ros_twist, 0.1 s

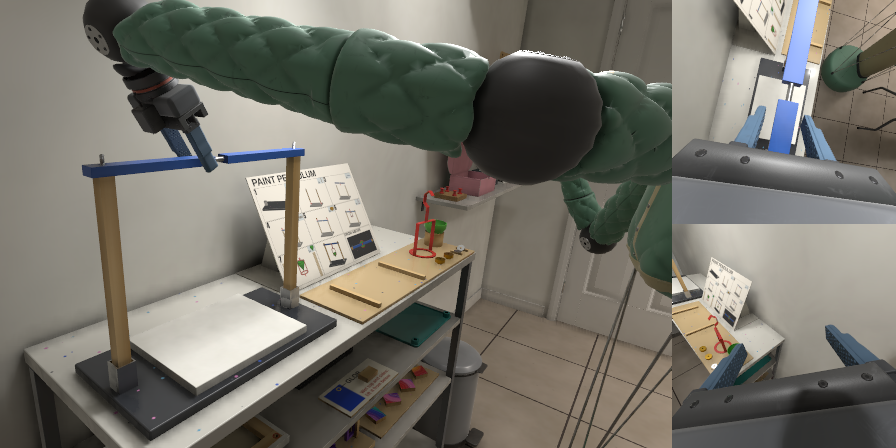R 574 -516 408, 84 43 -34, 54 -76 36, 110. L 875 596 356, -10 -49 -86, -98 19 0, 50. Base. Camera 379 1115 465, 41 -87 -28, -90 -44 6

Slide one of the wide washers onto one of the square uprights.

right_twist: {linear: {x: 0.000, y: 0.000, z: 0.000}, angular: {x: 0.00, y: 0.00, z: 0.00}}
right_gripper: {position: 0.110}
left_twist: {linear: {x: -0.002, y: 0.004, z: 0.035}, angular: {x: 0.00, y: 0.00, z: 0.00}}
left_gripper: {position: 0.050}
cmd_vel: {linear: {x: 0.000, y: 0.000}, angular: {z: 0.00}}
